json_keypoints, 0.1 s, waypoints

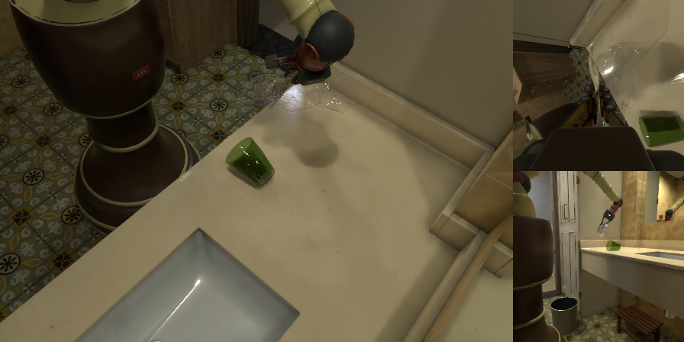R 632 137 957, -44 38 -81, 69 -44 -58, 2. Camera 1045 -508 1623, -37 46 -81, 75 66 3
{"arm": {"points": [684.7, 91.4, 1054.9, 624.3, 141.6, 963.5, 639.2, 132.2, 951.0]}}

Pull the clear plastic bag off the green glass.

{"arm": {"points": [691.7, 95.6, 1056.5, 635.4, 144.7, 962.1, 649.0, 135.1, 951.1]}}
